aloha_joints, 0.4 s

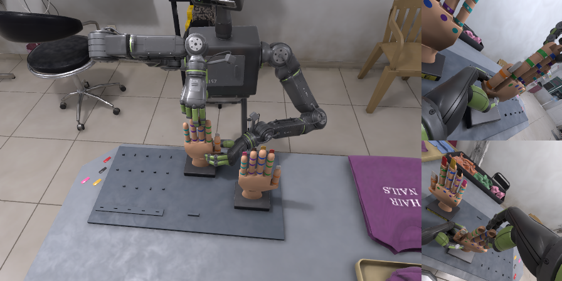R joints 129 33 -92 121 -94 91 -89, 408 -78 266, 8 -2 -100, 99 -8 8, 15, tips 15 30 124, 24 60 125, 6 62 126, -10 40 66, -22 39 59. L joints 27 34 -49 123 37 -26 93, 410 -58 103, -9 -99 -15, -100 9 -1, 22, tips 15 -29 124, 23 -66 126, 7 -66 125, -11 -43 56, -22 -41 51. Torso joints 330. Base. Camera 1028 -11 871, -66 -4 -75, -2 100 -4
[0.480, 0.600, -0.860, 2.139, 0.644, -0.448, 1.618, 0.23, 0.015, -0.029, 0.124, 0.023, -0.066, 0.126, 0.007, -0.066, 0.125, -0.011, -0.043, 0.056, -0.022, -0.041, 0.051, 2.253, 0.568, -1.613, 2.107, -1.639, 1.594, -1.548, 0.16, 0.015, 0.030, 0.124, 0.024, 0.060, 0.125, 0.006, 0.062, 0.126, -0.010, 0.040, 0.066, -0.022, 0.039, 0.059, 0.330, 0.000, 0.000, 0.000]

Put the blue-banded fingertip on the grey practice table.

[0.478, 0.602, -0.866, 2.136, 0.645, -0.447, 1.614, 0.07, 0.015, -0.057, 0.113, 0.021, -0.048, 0.120, 0.006, -0.051, 0.119, -0.011, -0.043, 0.056, -0.022, -0.041, 0.051, 2.253, 0.569, -1.614, 2.108, -1.639, 1.595, -1.548, 0.00, 0.018, 0.061, 0.112, 0.022, 0.046, 0.120, 0.005, 0.047, 0.118, -0.010, 0.040, 0.062, -0.021, 0.039, 0.055, 0.330, 0.000, 0.000, 0.000]
